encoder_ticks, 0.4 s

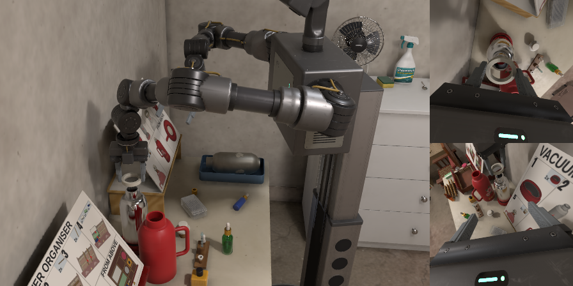R joints 79 59 -80 137 -43 -19 -80, 468 -155 1220, 44 66 -61, 84 -55 1, 110. L joints 103 -2 -123 65 -64 25 64, 615 66 1126, 0 0 -100, -100 9 0, 61. Torso joints 932. Base. Camera 525 1297 1955, -12 -86 -50, -99 13 1
2949,2723,1133,3612,1558,1833,1138,110,3217,2030,646,2790,1320,2334,2774,61,932,0,0,2048

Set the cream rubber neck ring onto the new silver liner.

2948,2725,1133,3612,1560,1834,1137,110,3188,2024,640,2775,1333,2316,2772,55,932,0,0,2048
